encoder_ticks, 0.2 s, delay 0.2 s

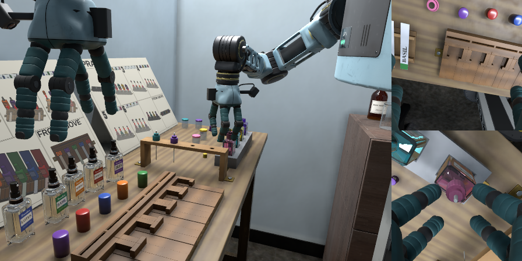R joints 41 45 -58 125 -120 103 132, 361 -145 88, 0 1 -100, -42 91 1, 28, tips 18 -22 131, 19 22 131, -19 22 131, -19 -22 131. L joints 88 50 -80 83 -93 98 -56, 538 284 219, 0 0 -100, 0 -100 0, 112, tips 19 66 131, 19 -66 131, -19 -66 131, -19 66 131. Torso joints 695. Base. Camera 349 613 301, 11 -96 -27, -99 -13 4
2517,2562,1388,3476,680,3215,3552,28,18,-22,131,19,22,131,-19,22,131,-19,-22,131,3044,2611,1141,2996,994,3164,1405,112,19,66,131,19,-66,131,-19,-66,131,-19,66,131,695,0,0,2048

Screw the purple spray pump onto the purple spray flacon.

2622,2569,1367,3488,776,3240,3484,29,18,-23,131,19,23,131,-19,23,131,-19,-22,130,3045,2611,1141,2996,994,3166,1405,112,19,66,131,19,-66,131,-19,-66,131,-19,66,131,694,0,0,2048
